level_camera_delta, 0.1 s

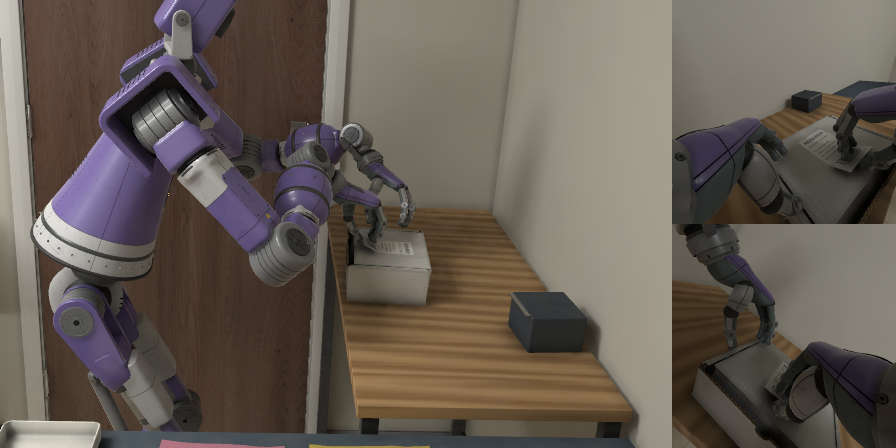R 102 643 1756, 18 98 6, 96 -19 19, 12, tips 15 33 124, 21 61 125, 4 60 125, -12 61 122. L 153 641 1860, -8 88 -47, -93 10 35, 60, tips 15 -9 124, 21 -84 125, 4 -84 125, -12 -85 121. Base. Camera 748, 2 33 94, 100 -6 0

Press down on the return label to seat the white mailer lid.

R499495499500500501513t500492500i500508500m500508500r500508500 L500501500500500500499t500500500i500500500m500500500r500500500 B500500500
